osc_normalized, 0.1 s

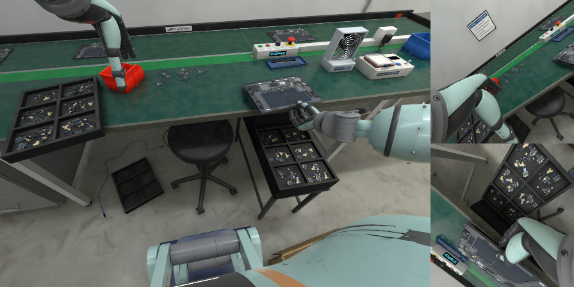R 568 -398 34, 99 10 4, 4 -6 -100, 0, tips 16 40 123, 22 53 126, 5 53 125, -12 51 122. L 487 108 274, 0 0 -100, -100 0 0, 96, tips 15 12 123, 21 -106 124, 4 -106 125, -13 -107 122. Camera 121 -13 466, 60 -10 -80, -17 -99 0

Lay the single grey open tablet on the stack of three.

[0.002, -0.003, -0.010, 0.000, 0.000, 0.000, 0.99, 0.000, 0.000, 0.000, 0.000, 0.000, 0.000, 0.000, 0.000, 0.000, 0.000, 0.000, 0.000, 0.000, 0.000, 0.000, 0.000, 0.000, 0.000, -1.00, 0.000, 0.000, 0.000, 0.000, 0.000, 0.000, 0.000, 0.000, 0.000, 0.000, 0.000, 0.000]
